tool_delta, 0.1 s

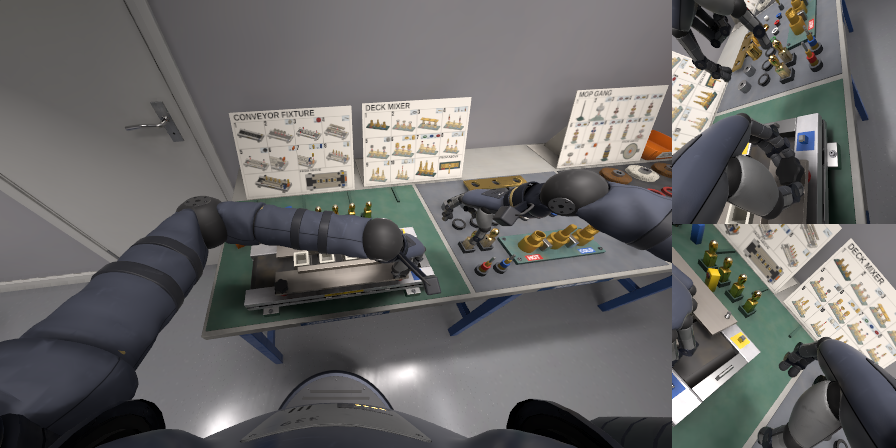R 308 431 349, 0 100 0, -42 0 91, 68, tips 15 5 124, 23 89 125, 7 88 126, -10 40 66, -21 39 60. L 165 501 272, -1 100 0, -79 -1 -61, 25, tips 17 -27 124, 24 -68 125, 7 -66 125, -10 -41 57, -22 -41 52. Base. Head 0 50. Camera 601, 0 77 64, 100 0 0

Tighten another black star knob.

R500499500500500500499t500500500i500500500m500501500r500500500l500500500 L501500500501500538485t501466486i497517494m499517493r499499499l500500500 B500500500
